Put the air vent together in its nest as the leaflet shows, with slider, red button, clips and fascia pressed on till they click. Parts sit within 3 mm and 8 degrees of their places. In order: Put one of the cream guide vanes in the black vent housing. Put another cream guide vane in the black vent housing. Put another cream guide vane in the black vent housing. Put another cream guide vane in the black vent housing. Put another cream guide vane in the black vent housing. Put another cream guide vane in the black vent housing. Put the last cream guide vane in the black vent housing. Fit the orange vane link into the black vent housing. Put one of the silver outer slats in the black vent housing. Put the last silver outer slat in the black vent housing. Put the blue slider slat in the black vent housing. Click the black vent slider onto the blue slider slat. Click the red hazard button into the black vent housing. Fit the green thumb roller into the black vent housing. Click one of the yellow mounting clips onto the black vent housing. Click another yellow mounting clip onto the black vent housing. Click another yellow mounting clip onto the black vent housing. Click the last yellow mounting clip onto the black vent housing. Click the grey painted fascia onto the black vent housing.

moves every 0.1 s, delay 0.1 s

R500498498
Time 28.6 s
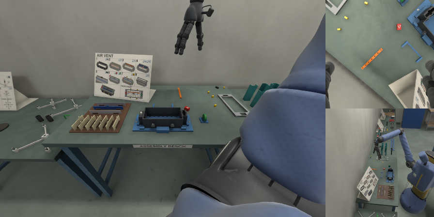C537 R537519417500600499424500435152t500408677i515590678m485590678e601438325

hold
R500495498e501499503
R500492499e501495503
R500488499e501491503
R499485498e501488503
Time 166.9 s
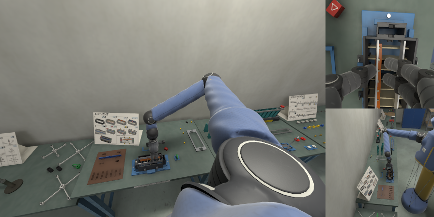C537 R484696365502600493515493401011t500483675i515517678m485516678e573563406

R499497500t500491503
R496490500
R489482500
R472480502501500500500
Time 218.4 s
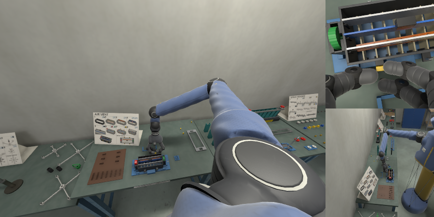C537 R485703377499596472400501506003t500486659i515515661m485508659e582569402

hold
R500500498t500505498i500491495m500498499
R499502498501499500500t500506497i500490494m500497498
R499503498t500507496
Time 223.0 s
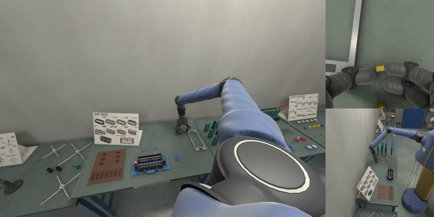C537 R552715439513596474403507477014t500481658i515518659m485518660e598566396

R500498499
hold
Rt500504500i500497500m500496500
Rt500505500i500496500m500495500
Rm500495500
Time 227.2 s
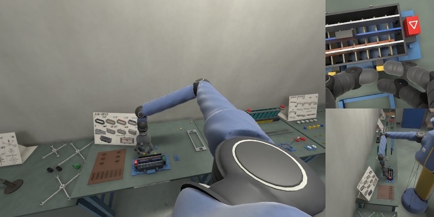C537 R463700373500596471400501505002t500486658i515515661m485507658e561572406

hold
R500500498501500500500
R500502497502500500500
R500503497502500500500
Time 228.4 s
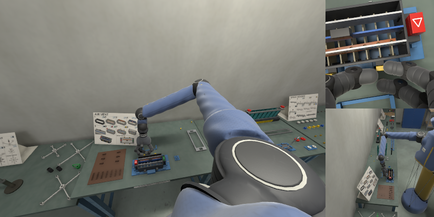C537 R463703373500596473400501505002t500486659i515515661m485506658e560573406

R499505499
R500503499t500507496
R500503499i500490495
R500504499
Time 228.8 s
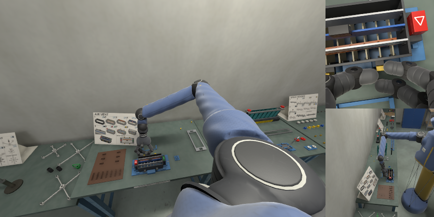C537 R463705373500596470400501503000t500486659i515515661m485503657e559574406

R500505499
R500506499
R500505499
hold
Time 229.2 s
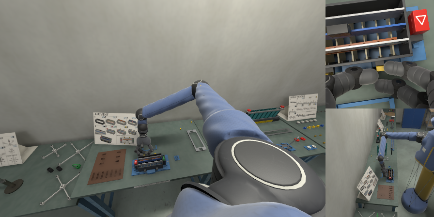C537 R463706373500595470400501503000t500486658i515515660m485503657e559575407

R500503498
hold
Rt500505498i500493497
R500501498t500502499i500497499
R500499498t500499500i500501500m500501500
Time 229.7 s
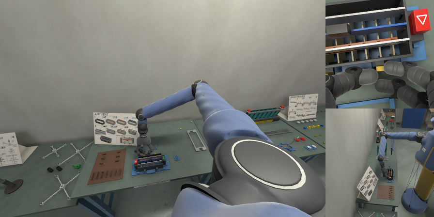C537 R463706373500595470400501503001t500486658i515515660m485503657e559574407

R500498498t500498500i500502500m500502500
R501496500t500496500i500504500m500504500
R506487504500498499500t500495500i500505500m500505500
R513479511500496499500t500497500i500503500m500509501
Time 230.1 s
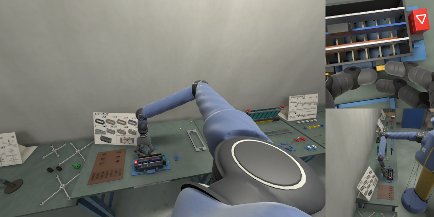C537 R464704374501595470400501502008t500482658i515519660m485506657e560573406

R526480524501492499500i500499500m500509502e519484499
R538487536501489499500m500508502e523483498
R545494542500487499500e524485497
R545499543500487499500m500503501e520489497
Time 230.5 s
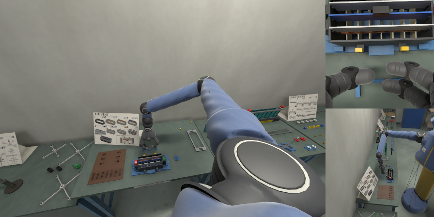C537 R478699388505596471401502487013t500481658i515518660m485516659e570566406

R545501544500487499500e517493497
R545501543501487498500e517493496
R545502542501487498500e513494497
R545503542501487498500e511495497
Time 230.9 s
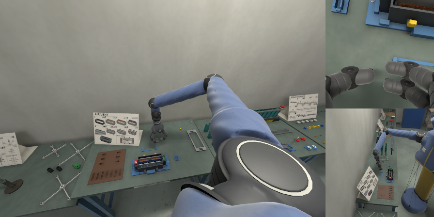C537 R497700407512596473405503469014t500481658i515518660m485517660e578563404

R545503543502486499500e511495497
R546502543502486499500e509496498
R546502544502486498500e506496498
R545503543502487498500e503497499
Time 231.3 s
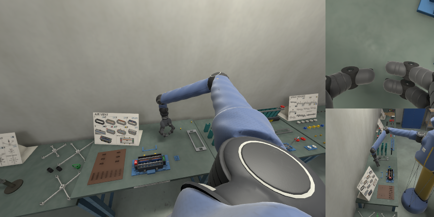C537 R516701426517596476413504451014t500481658i515518660m485517660e583560402

R545503543502487499500
R545505543502487499500
R545508543502487499500
R542512540502487499500
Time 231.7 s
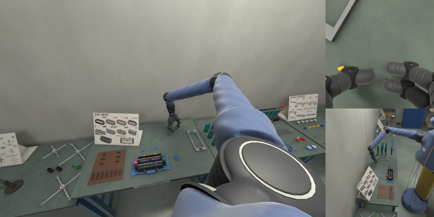C537 R535705444522596481424504436014t500481658i515518660m485517660e585561401

R534514532502489499500e491506503
R523514522502493499500
R510507510502496499500
R503501502
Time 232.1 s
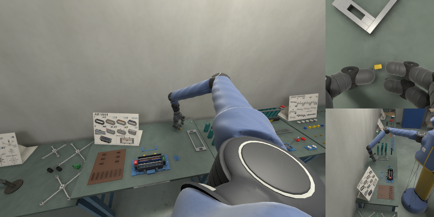C537 R546710455524596484431505428014t500481658i515518660m485517660e583562402

hold
hold
R500505498501501500500
R500510498500502500500
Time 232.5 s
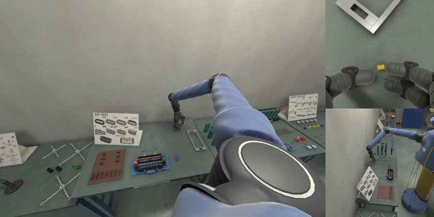C537 R546711455525596485431506428014t500481658i515518660m485517660e583562402

R500511498500502500500
R499507499
R499503499
hold
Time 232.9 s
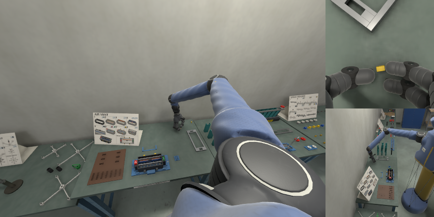C537 R546715455524596484430506429014t500481658i515518660m485517660e582565402

hold
hold
Rt500504500i500496500m500496500
Rt500505500i500495500
Rm500496500
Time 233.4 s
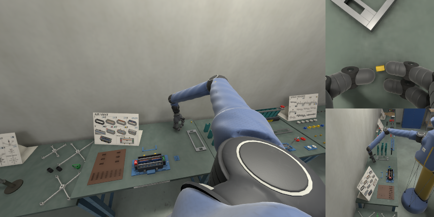C537 R546715455524596485430506429011t500483658i515516660m485515660e582565402

Rt500504500i500495500m500495500
Rt500499500i500499500
Rm500495501
Rt500500499i500499499m500501500
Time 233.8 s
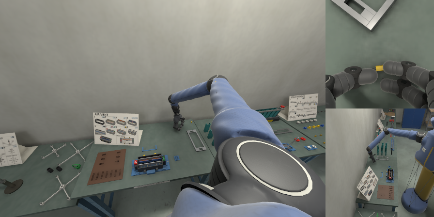C537 R546715455524596485430506429005t500485659i515514661m485510660e582565402

Rt500503499i500497499m500500499
Rt500505498i500496498m500499498
hold
Ri500495498
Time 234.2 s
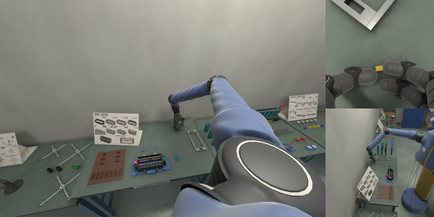C537 R546715455524596485430506429004t500485659i515514661m485509659e582565402

hold
hold
R497488492500496500500
R492477482500491500500
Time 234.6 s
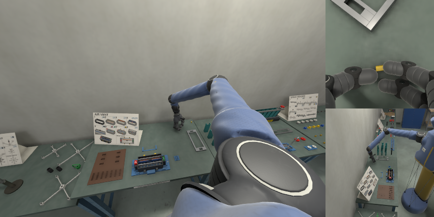C537 R546714454525596485432506427003t500485659i515514661m485508658e583564402

R483473466500482500500
R476477452500473500500
R471481443499468499500e506486498
R471484442499467499500e501489500
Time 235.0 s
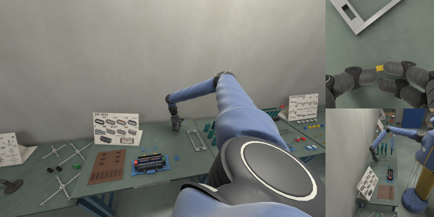C537 R537705437528596495461507408003t500486659i515514661m485508658e590557400

R470487442498467500500e498493501
R471488442498467500500e495495502
R472488441498467499500
R472487441499467499500
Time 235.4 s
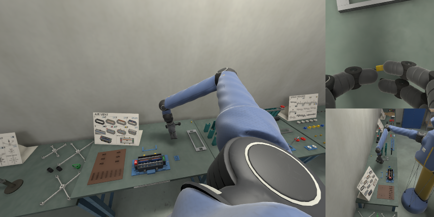C537 R525699413528596508509506401003t500486659i515514661m485508658e588553401

R471487441499467500500e483497505
R471488441498467500500e478497508
R471488441498467499500i500493496m500499500
R471488441499467499500
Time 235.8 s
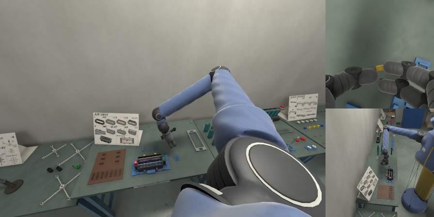C537 R513694389522596519555504417003t500486659i515514661m485508658e578552404

R471487441499467499500
R472489442499467499500e454503509
R472493441499466499500e446506508
R472498442499467499500e440512505
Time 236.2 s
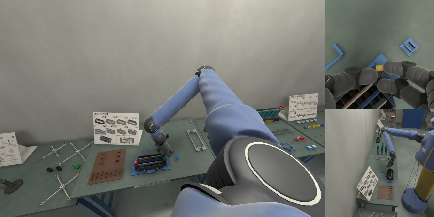C537 R501690365511596527588503453003t500486659i515514661m485508658e555554409

R473504444500469499500e437521504
R476510449500471499500e440525500
R483513464500479500500e454516496
R491515479499489500500e471505496
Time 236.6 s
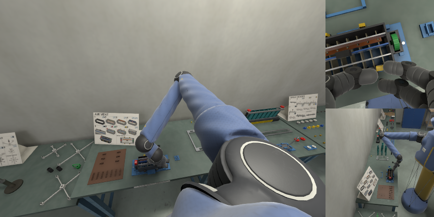C537 R491694346501595530600502492003t500486659i515514661m485507658e527562408

R497515490499496500500e492504498
R500514496e507509499
R500508498e512506500
R500504498500500500500e512505502
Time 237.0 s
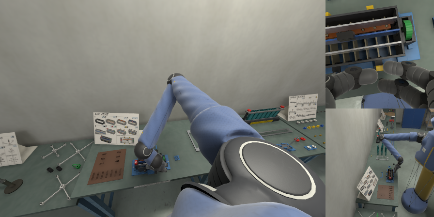C537 R491700343500596529600502495003t500486659i515514661m485507658e522565408

R499498499e511499502
hold
hold
R499500498499500500500
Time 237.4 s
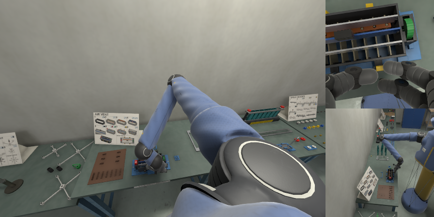C537 R490700343500596529600502495003t500486659i515514661m485507658e522565408

R498502499
R498503499
R498503498
R499503498
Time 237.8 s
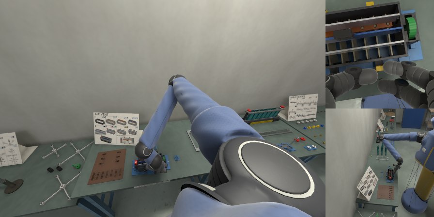C537 R490702343500596528600502495003t500486659i515514661m485507658e523566408

R500503498
R500502498
hold
hold
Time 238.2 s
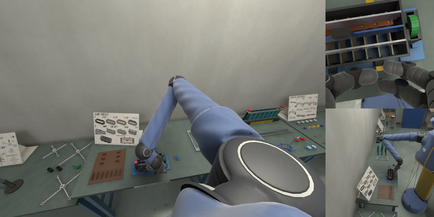C537 R490703343500596528600502495003t500486659i515514661m485507658e524567408

hold
R500500499499498499500t500505497i500491495m500499499
R500502499499497499500t500506497m500498499
R500503499499498499500t500507497i500490495m500497499
R500503498
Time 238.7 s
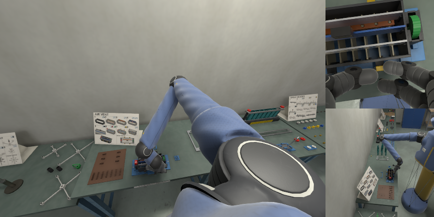C537 R490704344500596527600501498002t500486659i515514661m485506658e526568408

R499503498
R500504498
R500505499
R500506499
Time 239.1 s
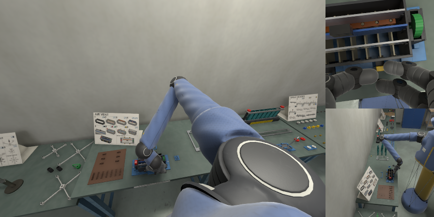C537 R490705344500596527600500498001t500486659i515515661m485505657e526569408

hold
hold
hold
R500504499
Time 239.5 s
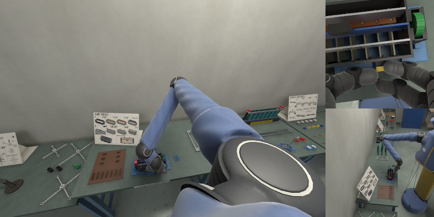C537 R489706344500596527600500498001t500486659i515515660m485505657e526569408

R500505499
R500505499
hold
hold
